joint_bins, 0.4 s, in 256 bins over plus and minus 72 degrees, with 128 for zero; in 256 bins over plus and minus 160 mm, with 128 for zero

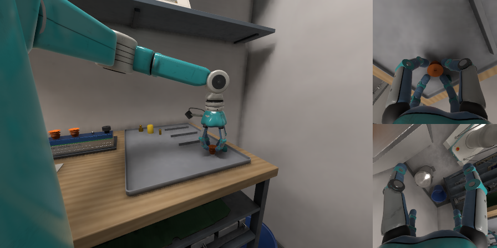R joints 85 54 -69 104 -83 92 158, 448 -181 1043, 0 0 -100, 0 100 0, 126, tips 0 -73 123, 72 0 123, 0 72 123, -72 0 123. L joints 72 66 -79 88 91 -75 -65, 503 362 915, 1 0 -100, 19 98 0, 36, tips 0 26 122, 24 0 122, 0 -23 122, -24 0 122. Torso joints 474. Base. Head 50 15. Camera 137 72 1117, 62 74 -26, 77 -64 0

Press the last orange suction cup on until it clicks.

128 128 128 128 128 128 128 255 128 128 128 128 128 128 128 128 128 128 128 128 128 128 128 128 128 128 128 74 128 125 128 124 128 128 128 132 128 132 128 128 128 128 128 128 128 128
